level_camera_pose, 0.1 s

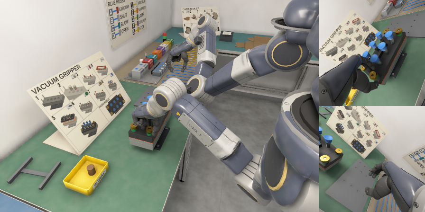R 88 408 894, 0 100 0, -97 0 23, 37, tips 15 21 124, 24 73 125, 6 73 126, -10 41 66, -22 39 60. L -33 477 538, 0 100 0, 64 0 -77, 35, tips 15 -22 124, 24 -72 126, 6 -72 125, -10 -40 63, -22 -40 56. Base. Camera 1411, 0 57 82, 100 0 0
R522602473500600500403500523037t500500500i500500500m500500500r500500500l500500500 L492619384500600500564500423035t500500500i500500500m500500500r500500500l500500500 B500500500

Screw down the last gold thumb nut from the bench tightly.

Rt500499500i500500499l501500500 L492619384500600500577500437036t500501500m500499500r500500501l500500502
